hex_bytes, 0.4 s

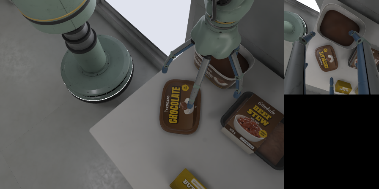R 113 521 272, 0 100 0, 20 0 -98, 182, tips 0 -97 193, 95 -31 192, 59 81 192, -59 81 192, -95 -31 191. Camera 635, -8 92 38, 100 9 0

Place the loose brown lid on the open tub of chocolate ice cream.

54A9CD97B804803BD20008007DB7F5800800800800800800800800800800800800
